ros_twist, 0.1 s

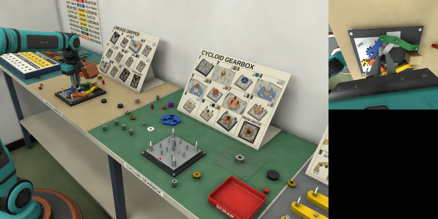R 574 53 904, 0 0 -100, 99 -16 0, 15. Base. Camera -370 -927 1498, 77 39 -50, 45 -89 0

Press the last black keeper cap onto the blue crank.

twist: {linear: {x: -0.001, y: 0.001, z: -0.020}, angular: {x: 0.00, y: 0.00, z: 0.00}}
gripper: {position: 0.000}
cmd_vel: {linear: {x: 0.000, y: 0.000}, angular: {z: 0.00}}
